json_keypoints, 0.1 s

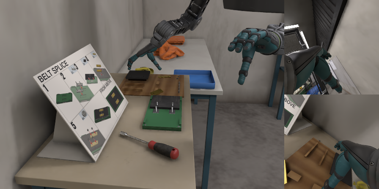R 365 -353 80, -1 1 -100, 76 -66 -1, 96, tips 15 -31 112, 21 124 112, 4 125 114, -13 126 109. L 539 324 299, 79 22 -57, -55 -15 -82, 96, tips 15 12 123, 21 -106 124, 4 -106 125, -13 -107 122. Base. Camera 1045 698 479, -49 -78 -39, -84 54 -2
{"right": {"points": [365.5, -353.9, 199.9, 321.0, -314.7, 80.6, 408.6, -390.7, 79.3], "thumb": [15.3, -31.0, 112.2], "index": [20.9, 123.9, 112.2], "middle": [3.8, 124.9, 113.6], "ring": [-12.8, 125.5, 109.3]}, "left": {"points": [443.8, 298.0, 367.9, 506.7, 315.7, 251.7, 570.8, 332.9, 346.9], "thumb": [15.0, 12.0, 123.1], "index": [21.1, -105.7, 124.2], "middle": [4.0, -106.2, 125.3], "ring": [-12.5, -106.9, 121.6]}, "base": [0.0, 0.0, 0.000]}

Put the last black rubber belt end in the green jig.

{"right": {"points": [351.8, -408.0, 196.8, 307.3, -368.9, 77.4, 394.2, -445.7, 76.2], "thumb": [15.4, -31.2, 112.1], "index": [20.9, 124.4, 112.1], "middle": [3.9, 125.2, 113.5], "ring": [-12.8, 124.7, 109.4]}, "left": {"points": [443.8, 298.0, 367.9, 506.6, 315.9, 251.7, 570.6, 333.1, 346.9], "thumb": [15.0, 11.9, 123.1], "index": [21.1, -105.6, 124.2]}, "base": [-0.1, -0.1, 0.000]}
